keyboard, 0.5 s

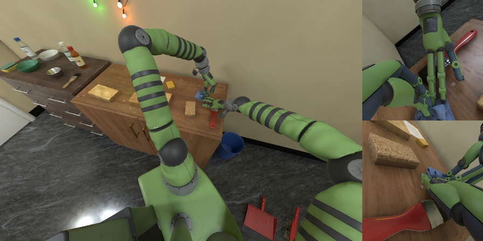R 227 634 493, 7 99 14, -54 -8 84, 32, tips 63 122 85, 27 162 112, 4 174 118. L 161 571 619, -11 99 6, -89 -12 44, 0, tips 14 -32 146, 23 -45 144, 6 -45 144. Camera 1411, 0 82 57, 100 0 0

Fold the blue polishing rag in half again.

R> x1 middle 1 -1 2 L> a3 f1 w1 k1 l2 z21 thumb -1 20 1 index 2 -21 2 middle 0 -18 1
